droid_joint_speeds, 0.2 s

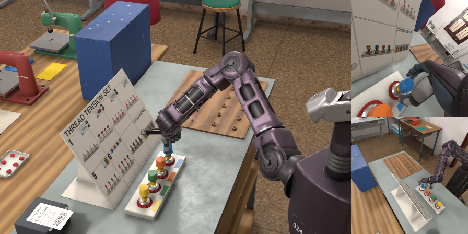R joints 27 125 -68 111 76 -68 130, 152 -601 82, 0 0 -100, -58 -81 0, 46, tips 12 10 104, 20 68 105, 6 68 105, -8 33 52, -18 33 47. Torso joints 606. Base. Camera 860 537 1127, -45 -69 -57, -83 56 -2

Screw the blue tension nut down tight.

[0.20, 0.30, -0.40, 0.36, -0.64, 0.81, -0.67, 0.44, 0.000, 0.006, 0.000, 0.000, 0.000, 0.000, 0.000, 0.000, 0.000, -0.002, 0.003, 0.010, -0.001, -0.001, 0.008, 0.000, 0.000, 0.000, 0.00]
